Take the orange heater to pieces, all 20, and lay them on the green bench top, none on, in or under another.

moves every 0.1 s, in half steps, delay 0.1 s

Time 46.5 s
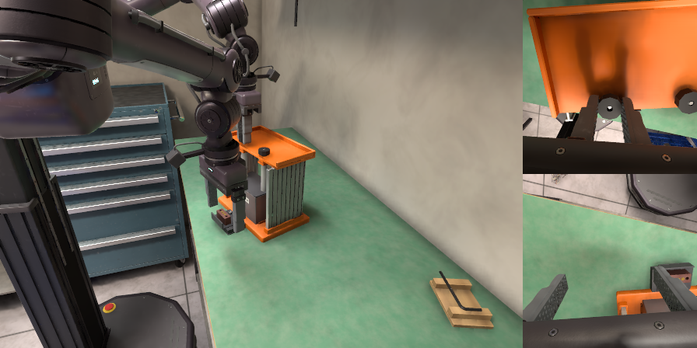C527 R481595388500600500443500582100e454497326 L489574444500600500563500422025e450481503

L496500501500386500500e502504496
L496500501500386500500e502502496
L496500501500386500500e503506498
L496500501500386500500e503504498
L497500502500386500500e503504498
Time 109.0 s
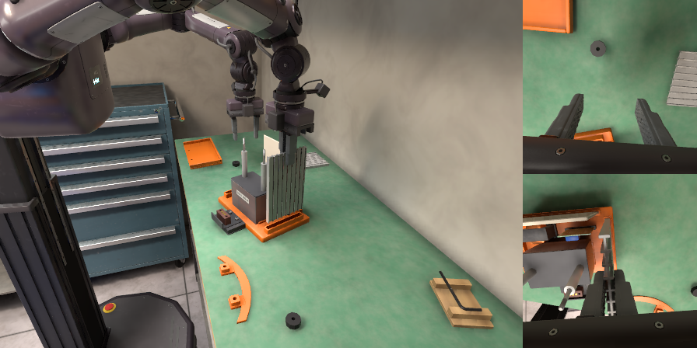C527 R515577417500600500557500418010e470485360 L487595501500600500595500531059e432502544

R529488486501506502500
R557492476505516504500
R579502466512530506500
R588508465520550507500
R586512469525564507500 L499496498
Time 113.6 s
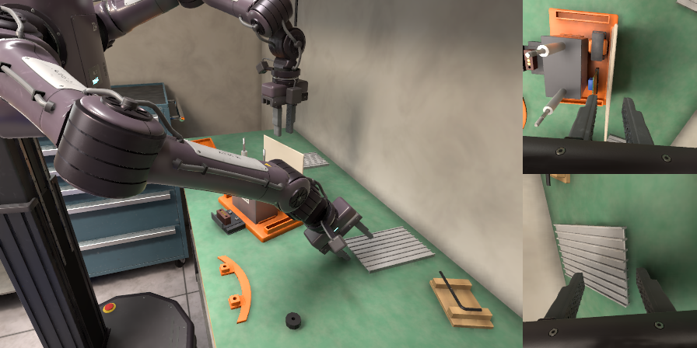C527 R555617392567571521432571479060e458531331 L515570447500600501582500557028e453483488

hold
L495498504
R498496504 L495498506
hold
hold
R498498501
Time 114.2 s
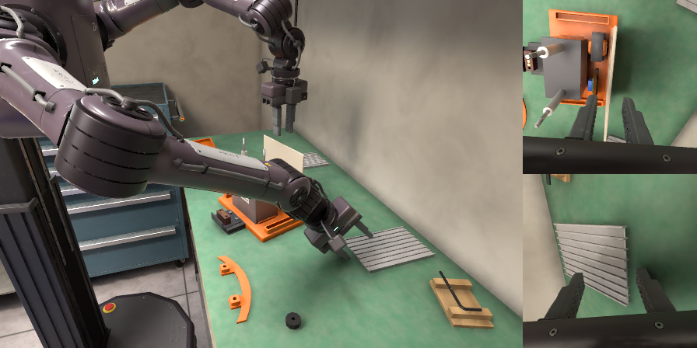C527 R555617392567571521432571479060e458531331 L514570447500600501582500557028e453483489

hold
R496492501 L496504501
R490478500498500504500 L496512501
R479462495495500514500 L494516502
R460452490491500529500 L495518504
R445450483489500538500 L497522502
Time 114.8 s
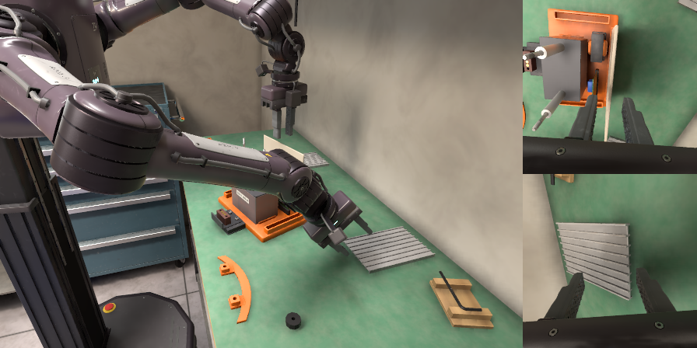C527 R552612391562576520427565477060e458526329 L514573447500600501582500557028e453485489

R436452480485500544500 L497526502
R432456478483500547500 L497530502
R430460480484500549500 L497532502
R431464481486500548500e531466539 L497528502
R434466482486500545500e535458544 L496518501
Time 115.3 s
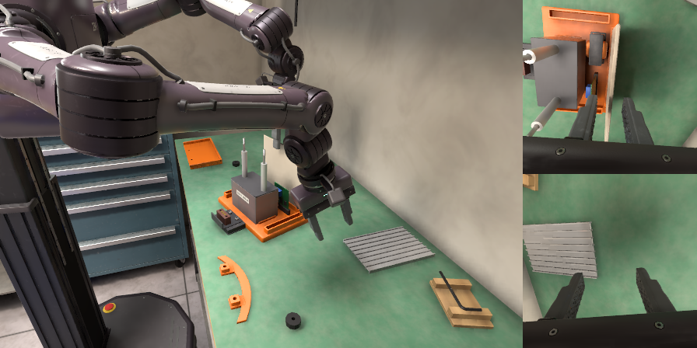C527 R535600385525596509408527471060e463516333 L514581447500600501582500557028e455490489

R444472484486500538500e531462545 L497510502
R459480488490500527500e522474533 L497508502
R475486493495500516500e515486526 L497506502499500498472
Re510494520
hold
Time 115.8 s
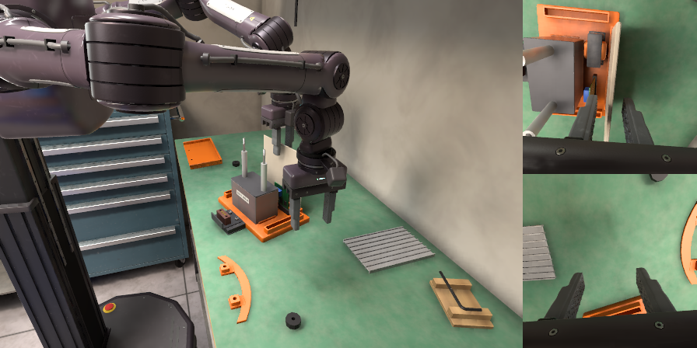C527 R525595382500600501405500469060e466510339 L514584447500600500582500557028e455491490

hold
hold
R497498502
hold
hold
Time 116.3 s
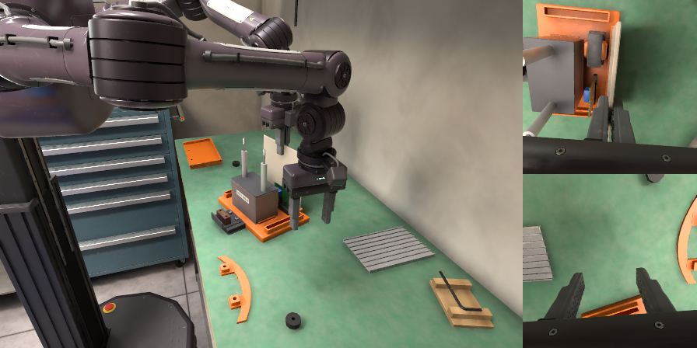C527 R525595382500600500405500469060e467510339 L514584447500600500582500557004e455491490

L497496502
L497488502
L497478502
L496470501
L494466502
L497468502
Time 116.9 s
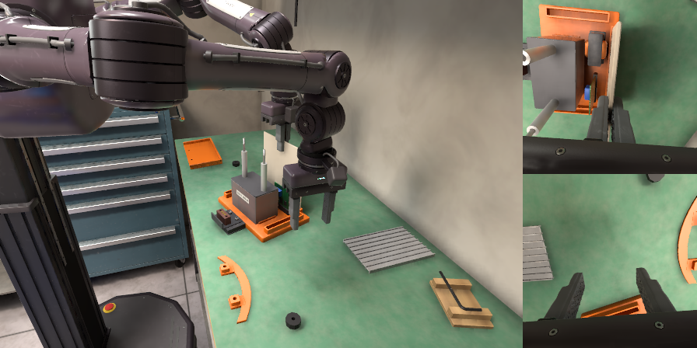C527 R525595382500600500405500469060e467510339 L514580447500600500582500557004e454488490

L497478502
hold
hold
hold
hold
L497488517502500499500
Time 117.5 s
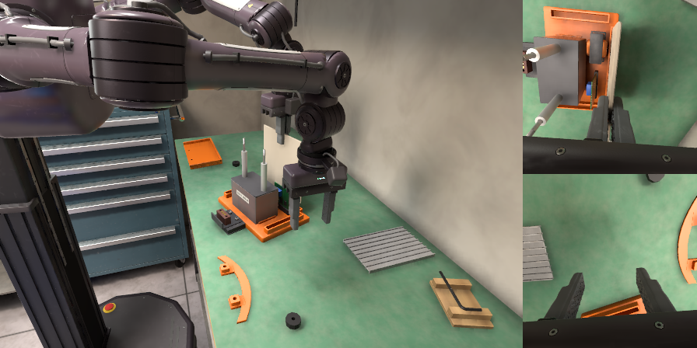C527 R525595382500600500405500469060e467510339 L514577447500600500582500557004e454487490

L497480537504502495500
L498480571506504488500e485472546
L497488604510508483500
L499496623513510480500
L500504627513508480500
